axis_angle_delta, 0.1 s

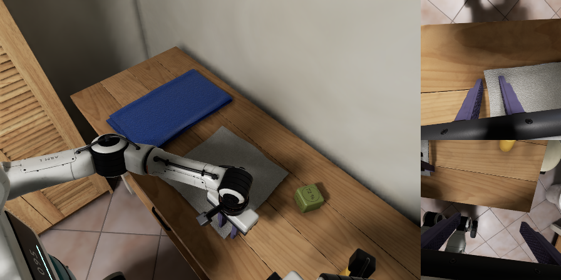R 406 -332 233, 0 0 -100, 0 -100 0, 128. L 510 -60 14, 0 5 -100, -9 99 5, 34. Camera 280 -288 813, 39 49 -78, 77 -64 -2

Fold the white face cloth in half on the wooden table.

right position: 0.0 0.0 0.0
left position: -0.1 0.6 -0.3; rotation: 0.08 0.70 0.71 0.4; gripper: 2.5
